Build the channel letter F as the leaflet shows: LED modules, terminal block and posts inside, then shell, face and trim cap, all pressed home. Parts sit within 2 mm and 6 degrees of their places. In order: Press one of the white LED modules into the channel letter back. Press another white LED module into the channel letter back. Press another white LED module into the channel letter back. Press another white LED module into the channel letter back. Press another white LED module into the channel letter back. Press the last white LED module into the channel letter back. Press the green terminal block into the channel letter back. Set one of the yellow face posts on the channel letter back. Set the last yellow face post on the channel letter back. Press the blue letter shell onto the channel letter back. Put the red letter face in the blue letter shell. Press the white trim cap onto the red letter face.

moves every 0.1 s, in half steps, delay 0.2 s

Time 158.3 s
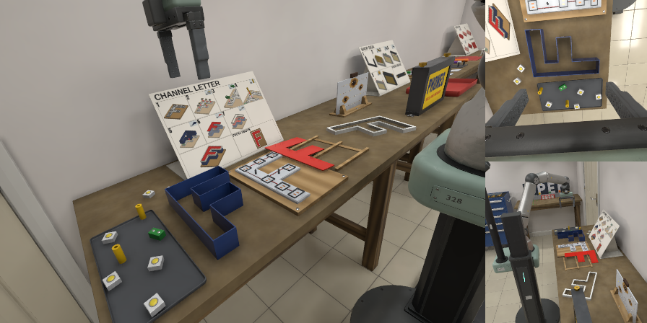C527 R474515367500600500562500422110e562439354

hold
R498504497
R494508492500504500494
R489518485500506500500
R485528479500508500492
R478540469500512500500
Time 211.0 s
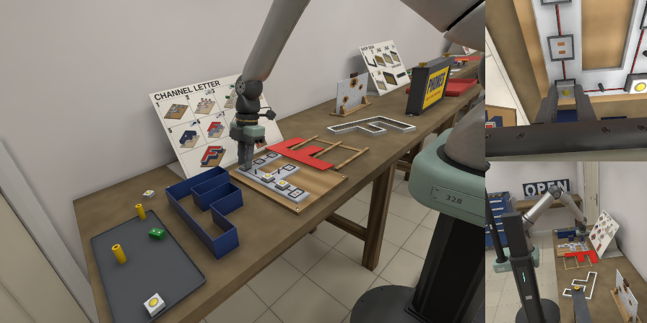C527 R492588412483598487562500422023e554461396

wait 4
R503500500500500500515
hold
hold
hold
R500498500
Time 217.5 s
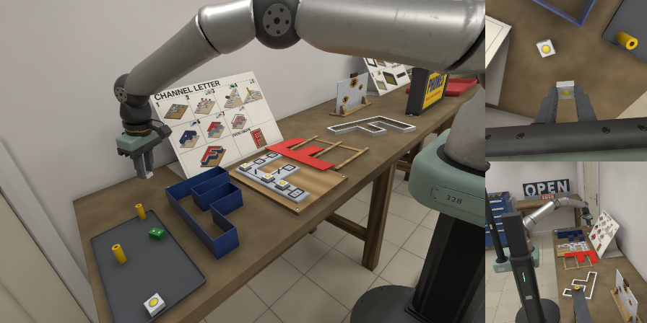C527 R425576394480598508462500407023e518491362

R592500497500516497500
R592500504499518498500
R591500516499518498500
R588502525499516498500
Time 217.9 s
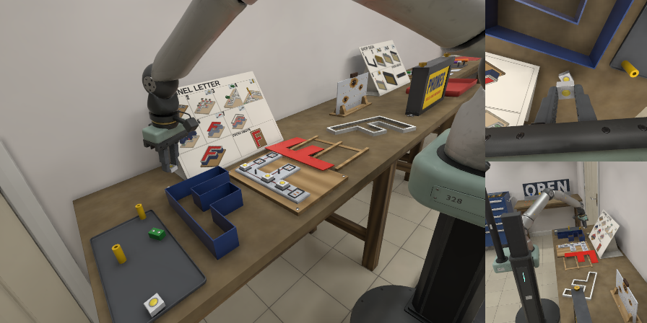C527 R442574393481598510453500412023e528470357

R585500532499516498500
R582498541502516499500
R580500545502516499500
R577502545499516498500
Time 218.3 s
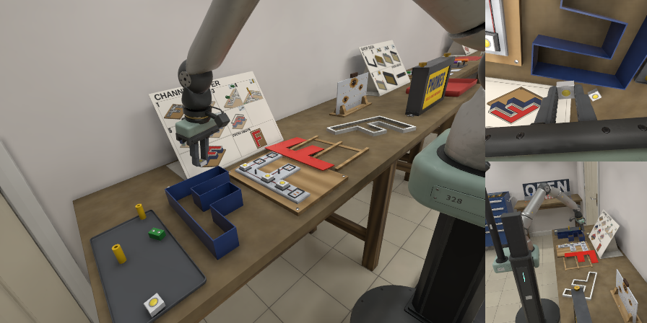C527 R464573399483598512440499420023e536459357

R576502543499518498500
R578500542500518500500
R580500545500516500500
R579504547500514500500
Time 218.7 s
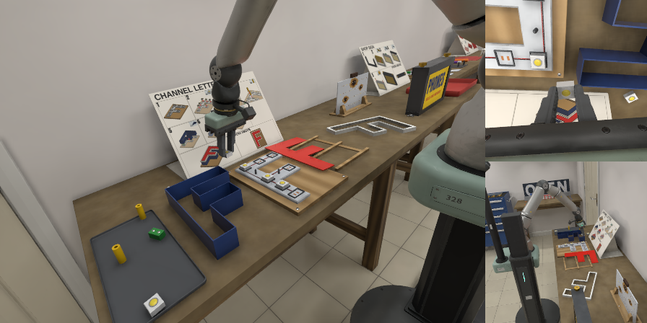C527 R482574409485598515430500429023e543453361

R568518539500512500500
R554534530
R533544518500502497500
R513546508
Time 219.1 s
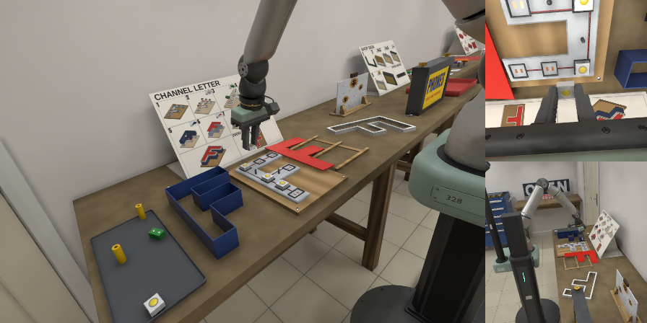C527 R499575418486598516422499437023e549450367

R503536500
R500522500
R500510500
hold
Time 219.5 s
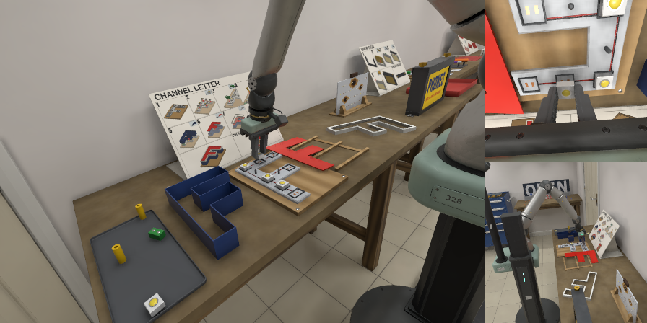C527 R503584421487598516422500438023e546454372

hold
hold
R500502500498500501500
R500504503
R500506503
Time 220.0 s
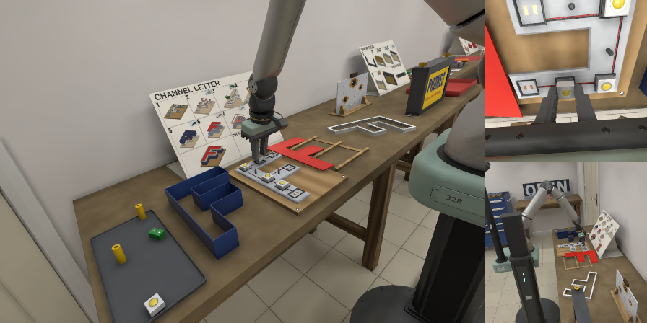C527 R503586421487598517422500438023e546454372

R498506501
R498504501
R500504500
R500504500
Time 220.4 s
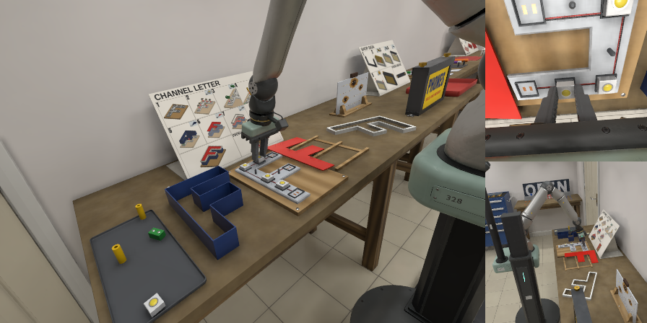C527 R503587421487598516422500437023e546455374

R500504500
R500504500
R500504500
R500506500
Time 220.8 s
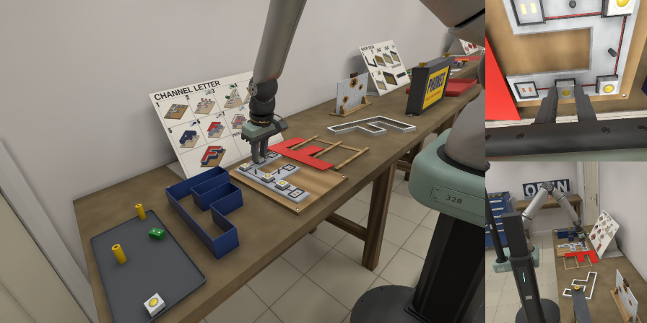C527 R503588421487598516422499438023e545456374

R500506500
R500508500
R500510500
R500512500
hold
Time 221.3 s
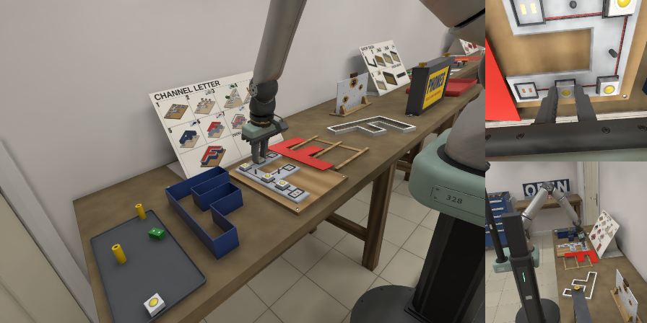C527 R503588421487598516422500438023e545456374

R500500500
hold
hold
hold
hold
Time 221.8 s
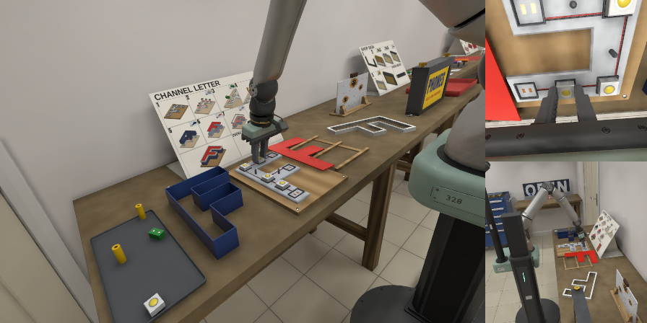C527 R503588421487598516422500437023e545456374

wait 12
R500498500
hold
R500500500
hold
hold
hold
hold
hold
R500500500500500500515
hold
hold
hold
hold
hold
R500498500
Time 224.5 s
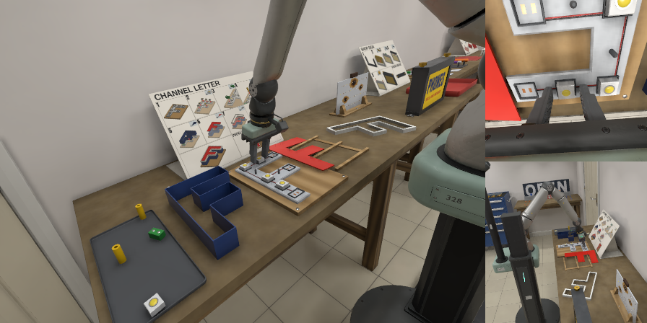C527 R503588421487598516422500437038e545456374

R500490500
R500480500
R499466498
R492456496500502500500
R475452486497508500500
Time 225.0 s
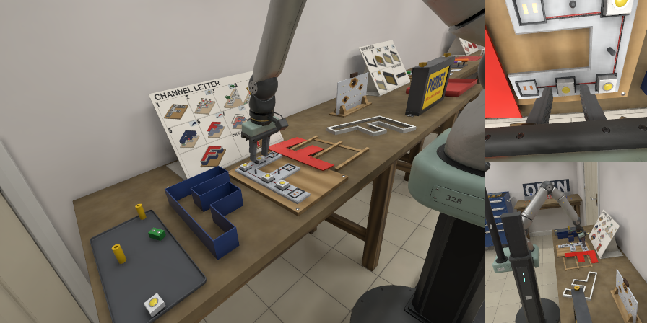C527 R503586421487598516422500438038e546454373

R457456475494514499500
R437470464494522499500
R427486457493528498500
R423496455492530496500
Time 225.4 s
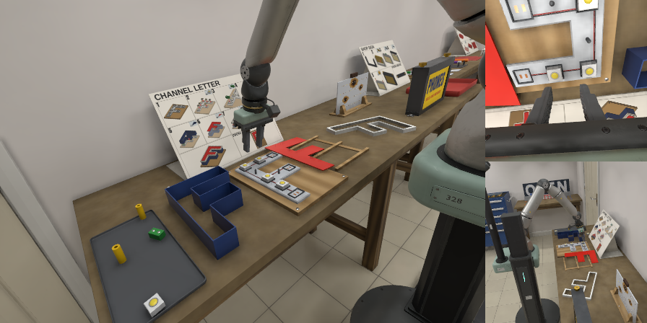C527 R499577419487598515419499441038e547451366

R423500455493530498500
R423500455493530498500
R421500456492530499500
R422500458492530499500
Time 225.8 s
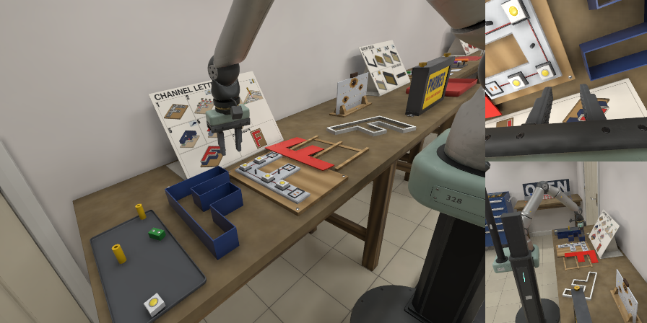C527 R481574408493599512407498462038e538457356

R420500462492530499500
R415500468493530500500
R411502480494530499500
R411502493493528498500
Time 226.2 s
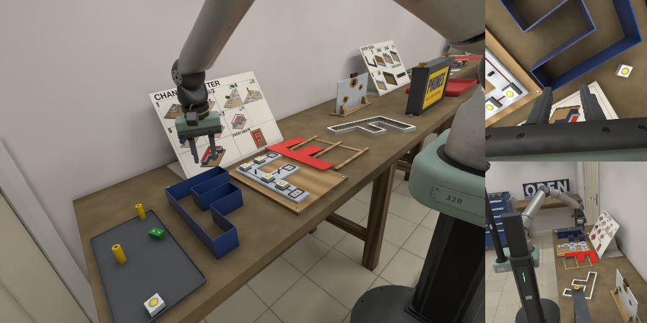C527 R463574399497600507401498485038e529468351

R414508504492528499500
R424524508493524500500
R441540508496516501500
R466548505
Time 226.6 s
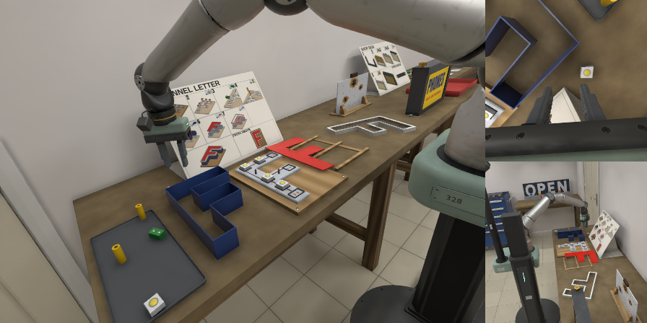C527 R443574396500600502400500508038e519486355

R488548504
R498536501
R501524502
R500510500
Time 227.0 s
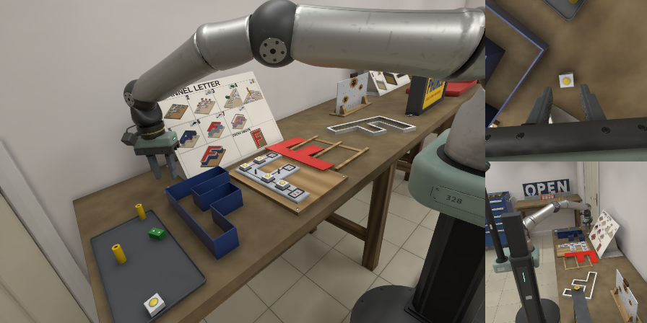C527 R435584397500600500401500516038e515502361

hold
hold
R500500500
R500504500
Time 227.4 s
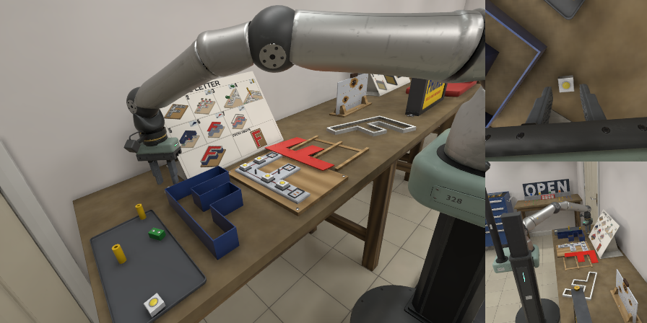C527 R435587397500600500401500515038e515504361

R500508500
R500514500
R500518500
R500520500
R499520498
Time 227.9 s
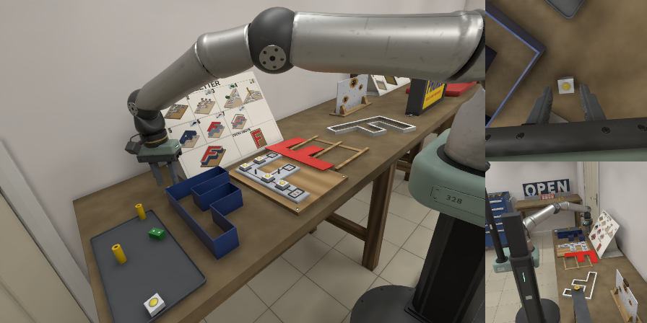C527 R435588397500600500401500515038e514505361

R499516498
R500510500
R500504500
hold
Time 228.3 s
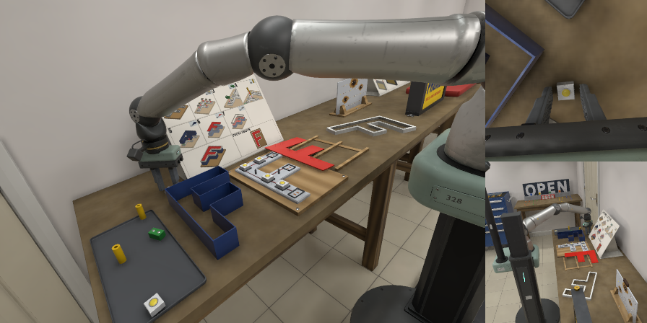C527 R435593397500600500401500515038e514507362

R500500500500500500462
hold
hold
hold
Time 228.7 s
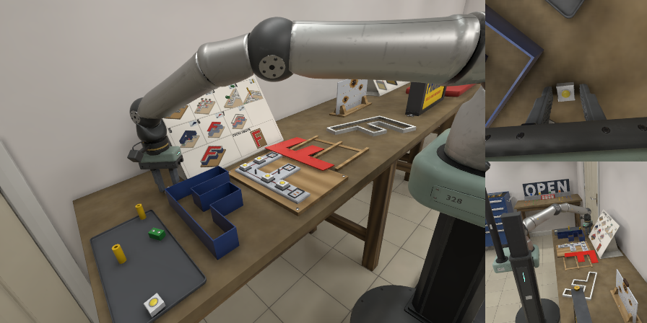C527 R435594397500600500401500515038e514508362

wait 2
R500492500
R500480500
R500466500
R500454500
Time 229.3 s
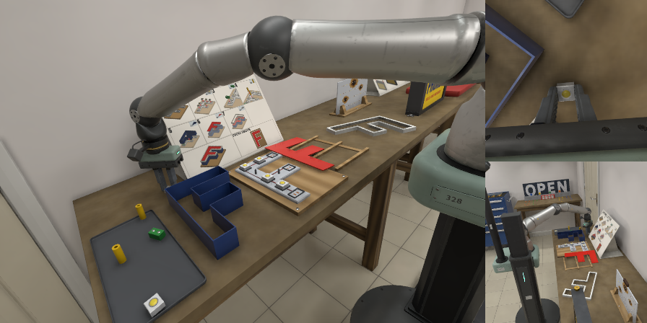C527 R435593397500600500401500515023e514507362

R506440498502498499500
R513430498502494499500
R541440495500486500500
R570462494499478498500
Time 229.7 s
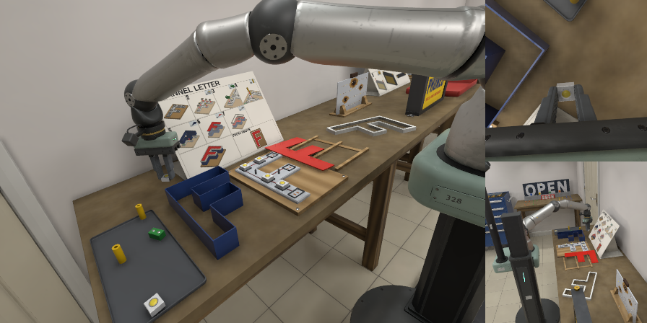C527 R436581397500600500401500514023e515500360

R585480495499476498500
R589494500499476498500
R590498508499474498500
R589498520500474500500
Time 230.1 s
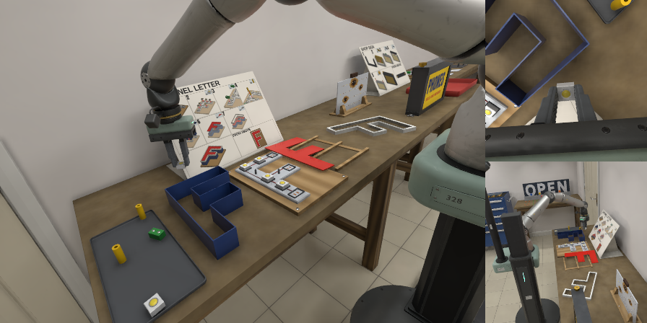C527 R451574396499600500400499498023e522480355

R585500532502476499500
R581500540500476497500
R577502545499476498500
R575500549500476500500
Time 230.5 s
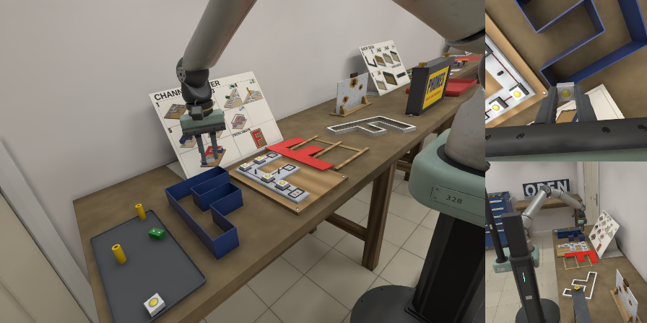C527 R471573401500600500402500478023e531466356

R575500549500476500500
R574500547499476498500
R575500549499476498500
R577500548500476500500
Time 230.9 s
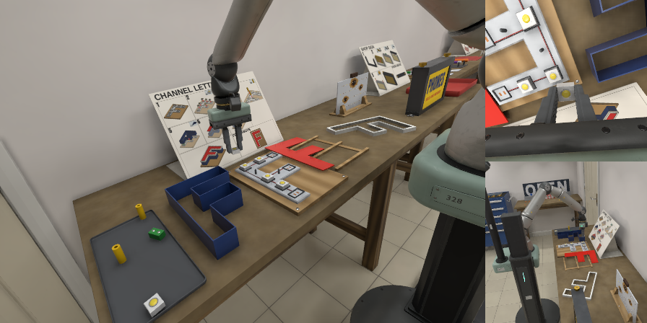C527 R486574411500600500407499462023e538458363

R576500546500476500500
R574504547502476499500
R565520542502484499500
R552536531500492500500
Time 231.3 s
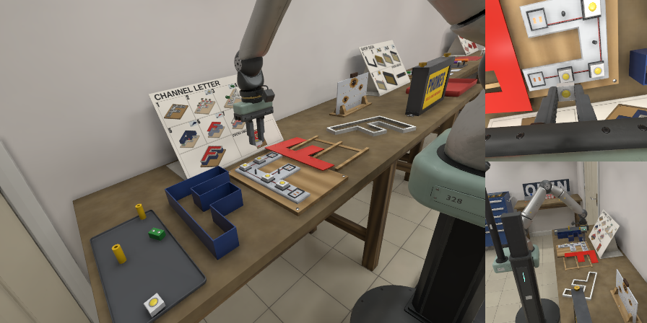C527 R505574423500600500418500443023e546453371

R531544519500496500500
R511544509
R502534503
R501522502
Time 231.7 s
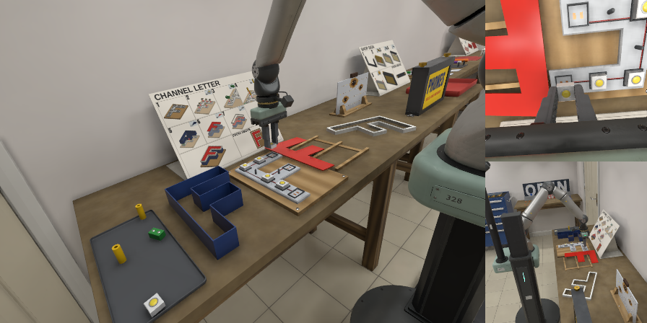C527 R515580429500600500421500438023e549455379

R500510500500500500500
hold
hold
hold
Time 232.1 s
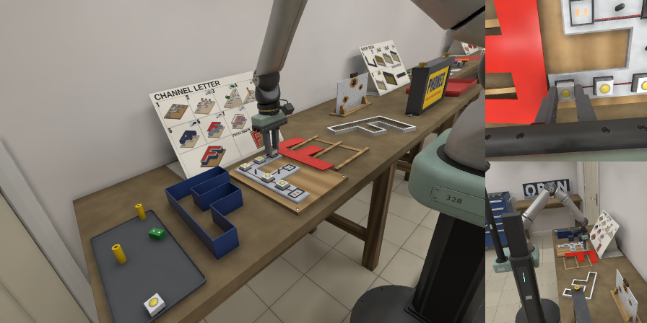C527 R515586429500600500421500438023e547458381

R500502503
R499506506
R501508504498500501500
R501508502
R501506502
R500506500
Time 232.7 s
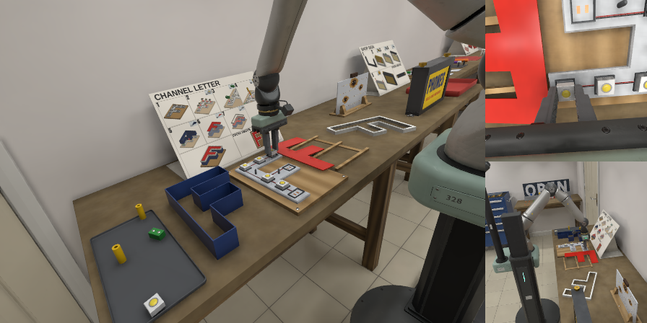C527 R515587430500600499421500438023e547458382

R500506500
R500504500
R500504500
hold
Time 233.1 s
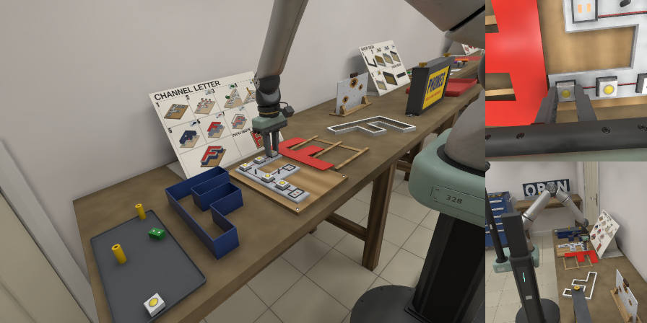C527 R515588430500600499421499438023e546459383

R500506500
hold
R501508502
R501510502
R501512502
R498500501
R500500500
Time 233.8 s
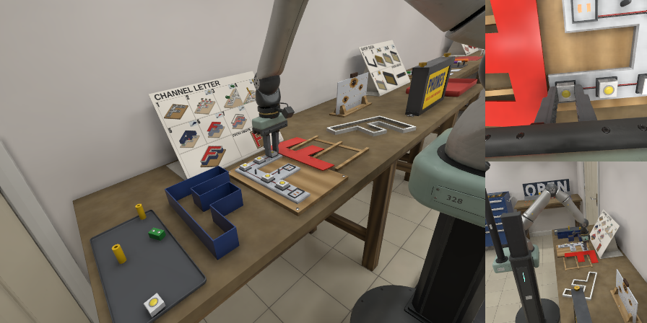C527 R515589430500600499421499438023e546459383

hold
hold
hold
hold
hold
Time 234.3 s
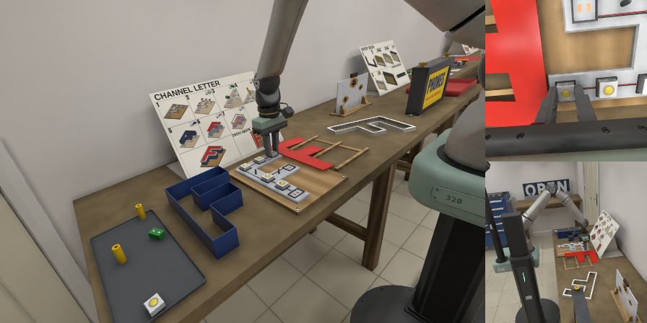C527 R515589430500600499421499438023e546459383

R501500502
hold
R500500500
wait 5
R501500502500500500515
hold
hold
hold
hold
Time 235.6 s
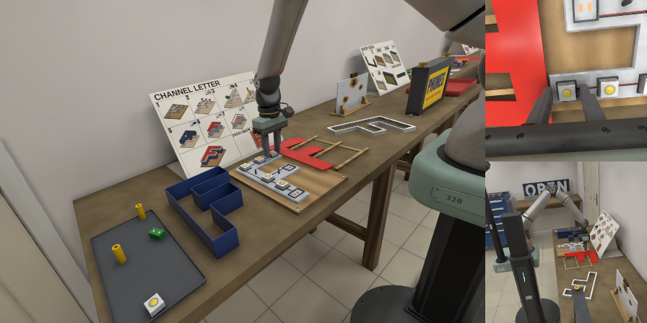C527 R515589430500600500421500438038e546459383

R500492500
R499482498
R498468497
R498456494
R489450478
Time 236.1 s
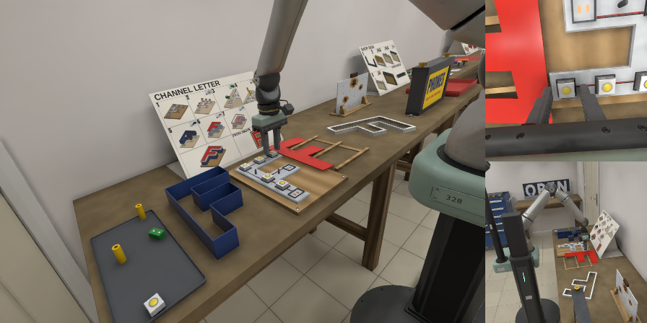C527 R515586430500600499421499438038e547458382

R478454457
R467468438499498498500
R461484422
R458496415500496500500
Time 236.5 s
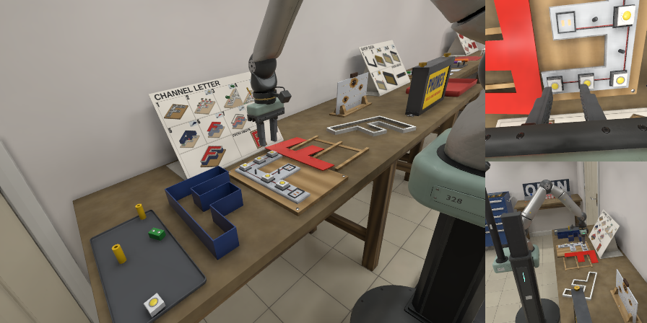C527 R511575423500600499422499438038e550452375

R458500415
R456500416500498500500
R456502416500496500500
R456502413
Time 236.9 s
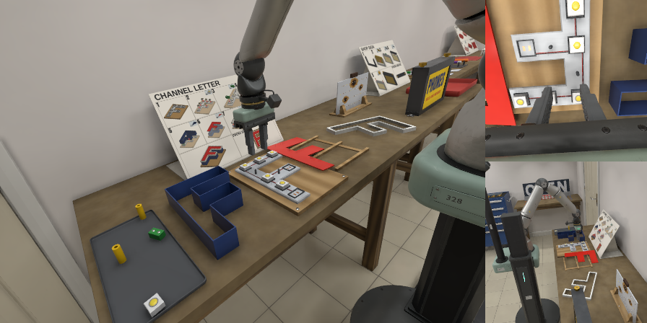C527 R502574404500600499423499436038e548450364

R458500412500498500500
R458500412500496500500
R458500415
R456500416500498500500
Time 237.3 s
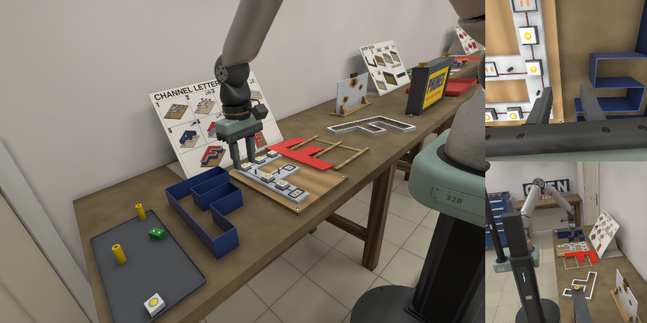C527 R492574385500600500425500434038e545450353

R456498416500496500500
R458498415
R456500413498496501500
R456502413
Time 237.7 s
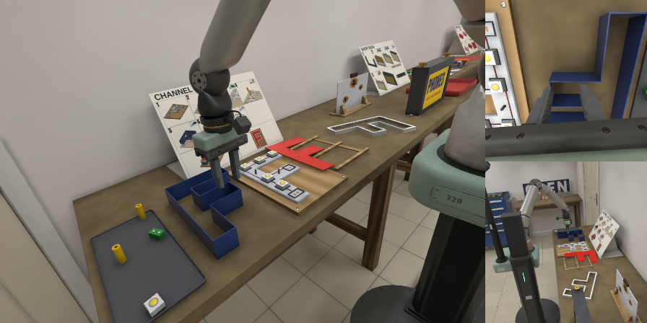C527 R482574366500600500426500432038e543452343

R456500413500498500500
R456500413500496500500
R458500415500496500500
R458500415500496500500
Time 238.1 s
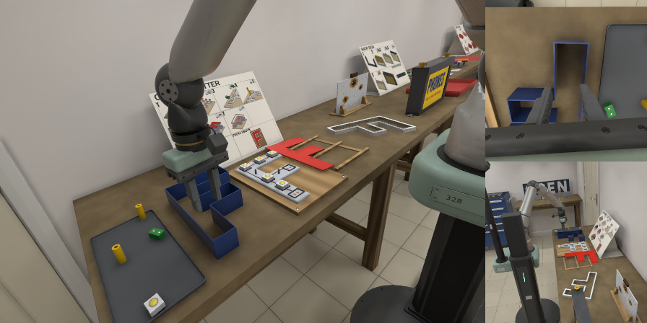C527 R473574346500600500428500431038e540455333

R456500413
R458502415500498500500
R457504417500496500500
R461514422
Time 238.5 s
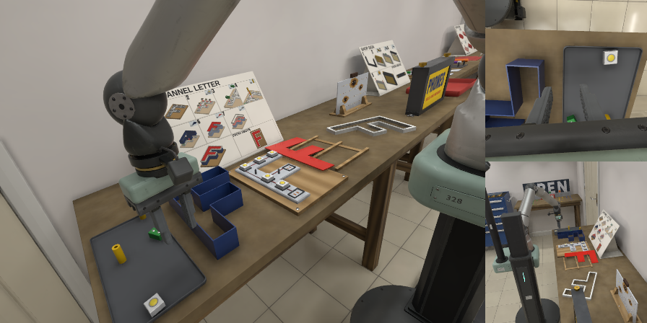C527 R463574327501600500429500429038e536461324

R466528433
R477540455
R489546478
R497540492
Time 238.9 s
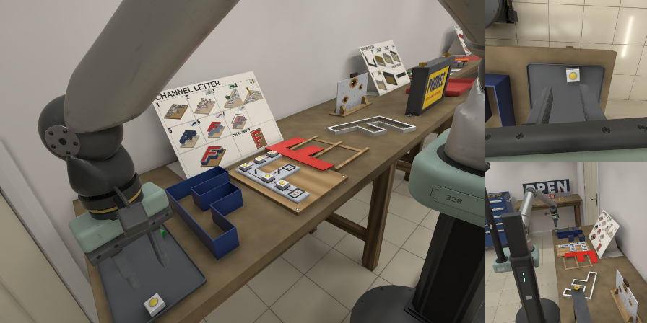C527 R455579310501600500431501428038e532471316

R500528497
R500514500
hold
hold
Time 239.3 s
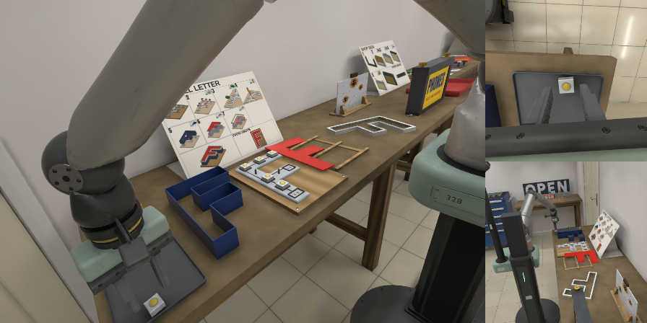C527 R454586309501600500431501428038e529477314

R501504502
R501508502
R500512500
R498516501
R498520501
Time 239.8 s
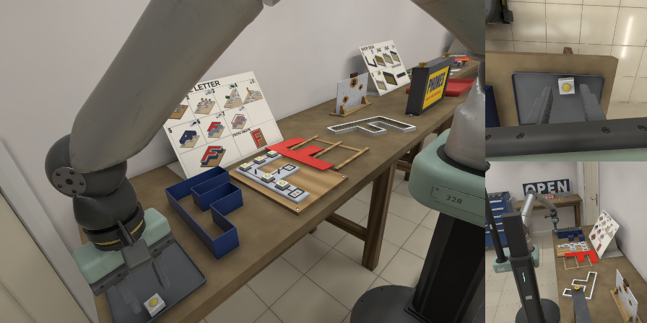C527 R454587309500600500431500428038e529477314

R500520503498502501500
R500514500
R500508500
hold
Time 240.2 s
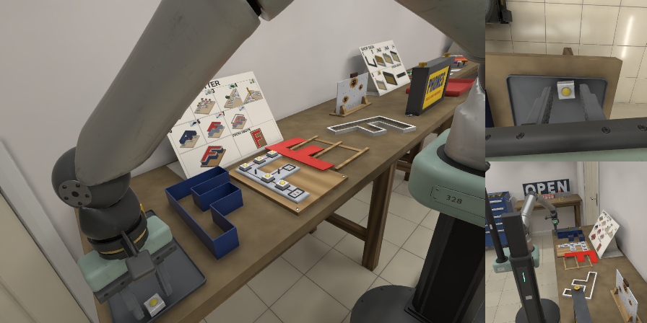C527 R454591309500600499430500428038e527480314

hold
R500500500500500500462
hold
hold
